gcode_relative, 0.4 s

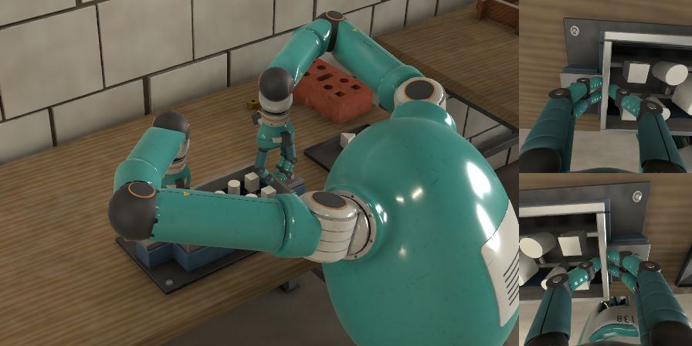R 338 -82 938, -3 1 -100, -41 -91 0, 5, tips 0 -13 145, 12 9 146, -12 9 146. L 449 167 937, 7 -3 -100, -40 -92 0, 5, tips 0 11 145, 12 -11 147, -12 -11 147. Base. Camera -391 1312 2059, 39 -72 -58, -87 -49 2

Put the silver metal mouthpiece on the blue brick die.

T1 G91 G1 X0.4 Y0.3 Z0.0 A0.0 B0.0 C0.0 S21.8
T1 M100 (thumb) 0.0 -10.4 0.7
T1 M100 (index) 0.0 10.4 0.3
T1 M100 (middle) 0.0 10.4 0.4
T2 G91 G1 X0.1 Y0.6 Z0.2 A0.0 B0.0 C0.0 S21.2
T2 M100 (thumb) 0.0 9.7 0.4
T2 M100 (index) 0.0 -10.1 -0.3
T2 M100 (middle) 0.0 -10.0 -0.3
